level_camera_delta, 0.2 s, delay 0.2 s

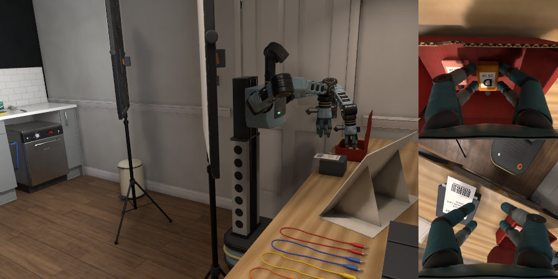R 567 401 1583, 0 100 0, 12 0 99, 42, tips 19 -29 130, 19 29 131, -19 29 131, -19 -29 131. L 796 536 1754, 10 99 -6, 52 0 85, 32, tips 19 23 131, 19 -26 131, -19 -25 131, -19 24 131. Base. Camera 1392, -1 25 97, 100 4 0

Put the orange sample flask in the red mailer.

R501500500500500500501t500500500i500500500m500500500r500500500 L500500500500500500503t500502500i500498500m500497500r500502500 B500500500
